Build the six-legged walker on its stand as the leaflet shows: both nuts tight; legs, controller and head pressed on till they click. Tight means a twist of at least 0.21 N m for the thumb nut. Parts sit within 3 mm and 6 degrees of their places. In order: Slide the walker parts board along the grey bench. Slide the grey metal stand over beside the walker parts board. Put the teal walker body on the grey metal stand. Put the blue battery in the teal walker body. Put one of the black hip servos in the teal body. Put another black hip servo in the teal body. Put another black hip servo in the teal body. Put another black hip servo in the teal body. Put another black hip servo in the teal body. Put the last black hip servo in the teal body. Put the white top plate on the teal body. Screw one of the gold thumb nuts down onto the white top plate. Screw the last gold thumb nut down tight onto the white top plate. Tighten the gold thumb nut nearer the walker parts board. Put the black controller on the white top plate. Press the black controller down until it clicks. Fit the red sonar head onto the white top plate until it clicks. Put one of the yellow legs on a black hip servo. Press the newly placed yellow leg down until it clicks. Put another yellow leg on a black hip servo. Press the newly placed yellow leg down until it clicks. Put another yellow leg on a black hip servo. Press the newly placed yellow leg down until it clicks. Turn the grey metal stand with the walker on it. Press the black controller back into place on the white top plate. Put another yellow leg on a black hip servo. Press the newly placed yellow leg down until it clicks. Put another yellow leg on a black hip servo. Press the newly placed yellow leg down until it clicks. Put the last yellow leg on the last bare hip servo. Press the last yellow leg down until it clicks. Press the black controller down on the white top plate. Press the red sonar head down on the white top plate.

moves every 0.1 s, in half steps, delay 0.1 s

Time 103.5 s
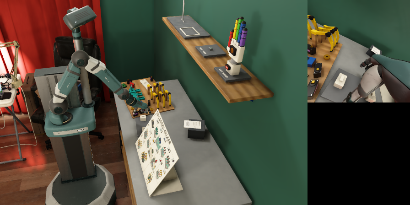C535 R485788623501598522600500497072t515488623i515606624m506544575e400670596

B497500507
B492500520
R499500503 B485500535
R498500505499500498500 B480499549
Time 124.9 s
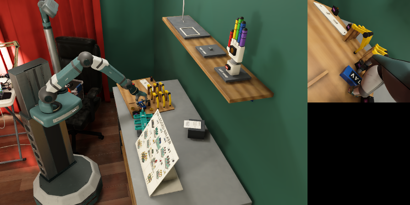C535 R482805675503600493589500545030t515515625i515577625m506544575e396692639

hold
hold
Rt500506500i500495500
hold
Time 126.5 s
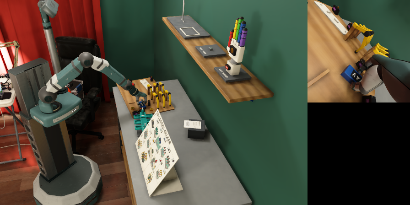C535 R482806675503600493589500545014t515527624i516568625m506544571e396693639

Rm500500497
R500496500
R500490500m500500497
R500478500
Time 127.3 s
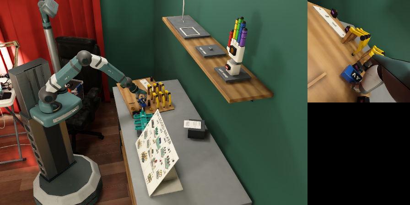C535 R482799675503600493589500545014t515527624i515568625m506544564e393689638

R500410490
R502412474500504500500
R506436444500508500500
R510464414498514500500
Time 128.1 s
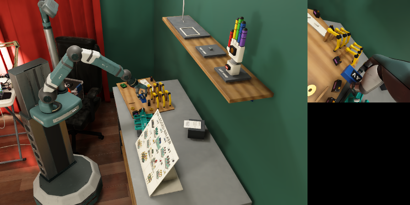C535 R484776653503600492594500534015t516527624i515568625m506545563e384676627

R512500388498518500500
R511502390498518500500
R511510394498518500500
R509522404498516500500
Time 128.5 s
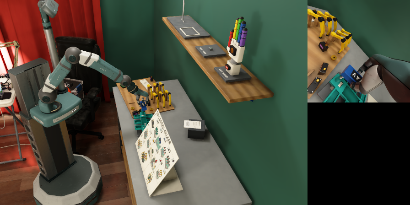C535 R486776630502600491598500521015t516527624i515568625m506545563e384676619

R505546438500510500500
R502562472
R500558492
R501540496500500500500
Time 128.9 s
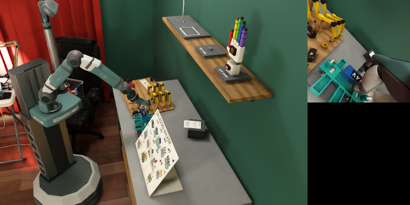C535 R487785617501600490599500513015t516527624i515568625m506545563e388679614

R500520498
hold
hold
hold
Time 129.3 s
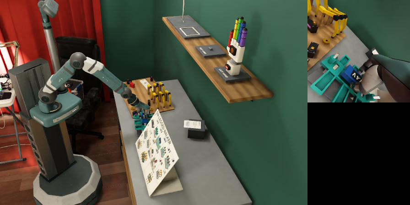C535 R487791617501600490599500513015t516527624i515568625m506545563e391682614

hold
R497502497500500490500
R495508497500502480500
R495512497
R498512498499500494500
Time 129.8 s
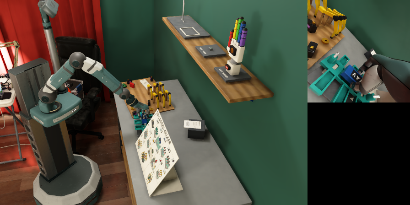C535 R487792616508599490599493512015t516527624i515568625m506545563e390681614

R498510500
R498506500
R496502501
R494500501
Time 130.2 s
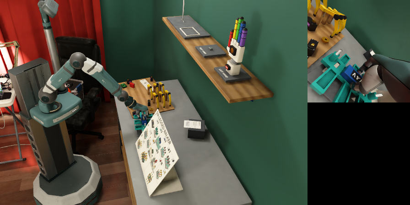C535 R487794616511599490599490512015t516527624i515568625m506545563e391682614

R493498503
R497500505500500502500
R501502506501498506500
R503504503499500512500
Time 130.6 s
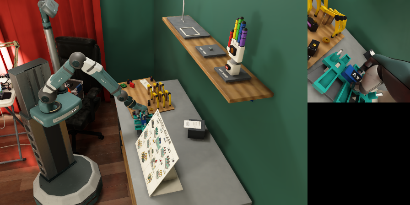C535 R486794616511599490599490513015t516527624i515568625m506545563e391681614

R504506499499500512500
R505506497500500510500
R502506498
R500508498
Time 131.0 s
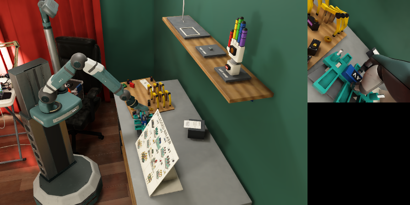C535 R487795617503599490599499513015t515527624i515568625m506545563e392683614

hold
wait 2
Rt501510498i501490498
Rt500499500i500499500
Rt500498500i500502500
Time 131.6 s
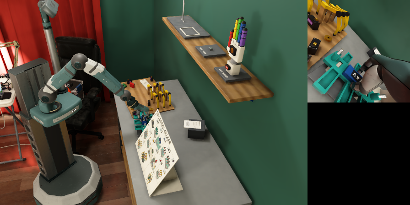C535 R487796616502599490599499513015t515527624i515568625m506545563e393684614

Rt500496500i500504500
Rt500494500i500506500m500499503
R500500500t500494500m500499507
Rt500496500i500502500m500498507
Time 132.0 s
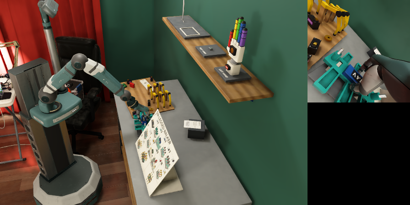C535 R487796616502599490599499513021t515523624i515573626m506545564e393684614

Rt500499500m500500506
R500492500m500500505
R500478500
R500462500t500494500i500506500
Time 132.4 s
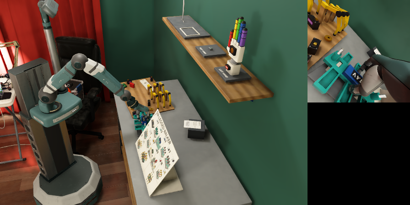C535 R487796616502599490599499513025t515519624i515575626m506543572e393683614

R500452500
R500446500
R500444500
R500450500
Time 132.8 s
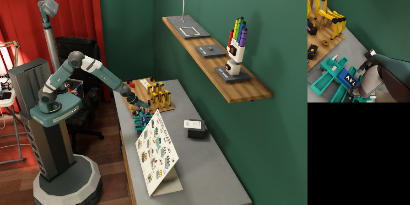C535 R487786617503599490599499513033t515514624i515580626m506543574e388679614

R500462500t500499500
R500476500
hold
hold
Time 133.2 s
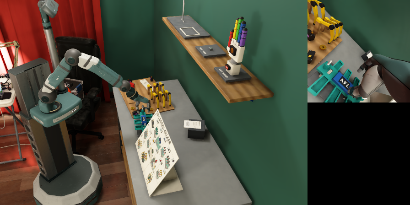C535 R487778617502599490599499513034t515513624i515581626m506543574e384676614

R500500498
hold
hold
hold
B502500506
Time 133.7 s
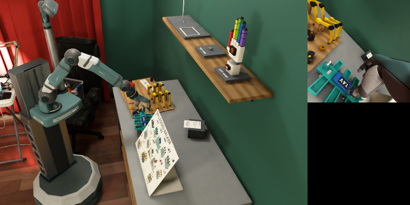C535 R487777616502599490599499513034t515513624i515581626m506543574e384676614

B507500517
B512500531
R501502502 B516501543
B519501553
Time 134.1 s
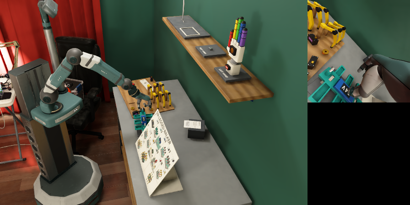C535 R490777625503599490598499519034t515513624i515581626m506543574e387676616

B523501561
R500500500 B526502568
B528502575
B528502576
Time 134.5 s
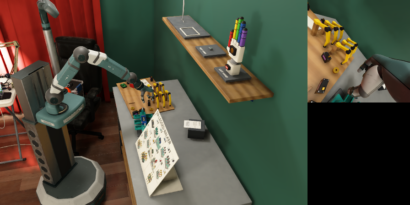C535 R495777652505600491593499537034t515513624i515581626m506543574e395676623

B529502577
B529502576
B528502573
B525502568
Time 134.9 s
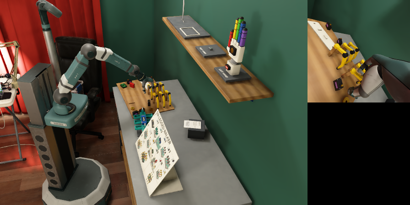C535 R495777685507600493582499558034t515513624i515581626m506543574e404676633

B523502560
B520501551
B515501540
R499500498 B511501529
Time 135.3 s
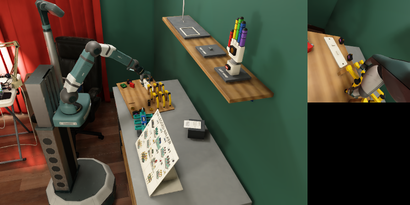C535 R490778708508600494571499571034t515513624i515581626m506543574e409676643

R499498498 B506501517
R503498498
hold
hold
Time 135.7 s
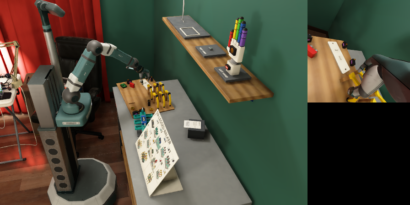C535 R488777714508599494568499574034t515513624i515581626m506543574e410676646

hold
R501502512498494497500 B500500500
R502506526495488494500
R506510541494480489500
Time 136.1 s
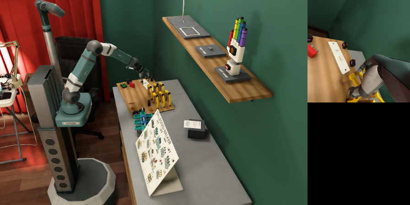C535 R488777715510599493565499576034t515513624i515581626m506543574e411676647

R508512552493476488500
R507512561491472485500
R506514566489468483500
R507516571491468482500
